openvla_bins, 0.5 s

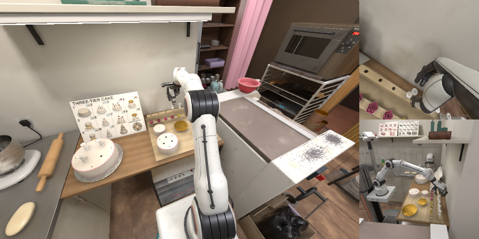R -61 -156 983, 0 75 66, -35 -62 70, 44, tips 21 34 177, 34 99 178, 8 98 178, -14 57 94, -30 56 84. Base. Camera 1599, 0 -75 -66

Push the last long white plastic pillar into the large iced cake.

129 149 147 128 128 128 81 128 128 128 128 128 128 128 128 128 128 128 128 128 128 128 128 128 128
